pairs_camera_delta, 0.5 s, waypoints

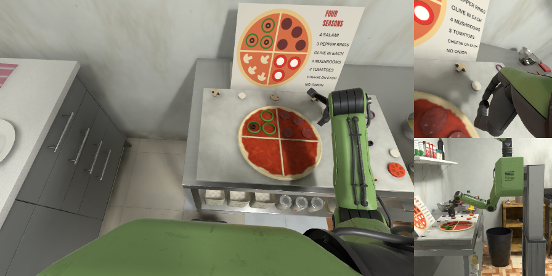R 405 -61 696, 0 47 89, 77 -56 29, 6, tips 18 32 107, 18 60 108, 7 44 65, -10 42 58. Camera 1583, 0 -47 -88

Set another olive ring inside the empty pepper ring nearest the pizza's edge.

position x=-137 y=-20 z=+14 rotation rx=-0.2 ry=-14.0 rz=-26.6 grip=-6 thumb thumb_x=+0 thumb_y=+2 thumb_z=-2 index index_x=+1 index_y=-5 index_z=-2 middle middle_x=+0 middle_y=+0 middle_z=+0 ring ring_x=+0 ring_y=+0 ring_z=+0
